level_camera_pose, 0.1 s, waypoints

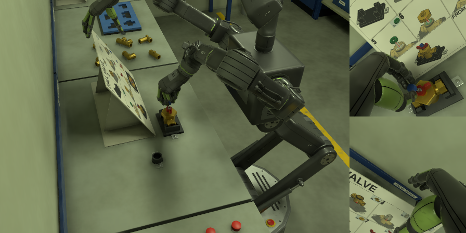R -255 595 1140, 0 100 0, -96 0 -28, 96, tips 15 -12 123, 21 106 124, 4 106 125, -13 107 122, -28 104 102. L -27 810 1015, 0 100 0, 96 0 27, 9, tips 15 -34 124, 23 -59 125, 6 -57 125, -10 -42 56, -21 -42 51. Base. Camera 928, -1 66 75, 100 1 0
R436649535500600500404500472096t500500500i500500500m500500500r500500500l500500500 L493703504500600500596500527009t500500500i500500500m500500500r500500500l500500500 B500500500

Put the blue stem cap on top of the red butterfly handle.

L493705504500600500597500526000t501489497i500506498m500504499l501500500
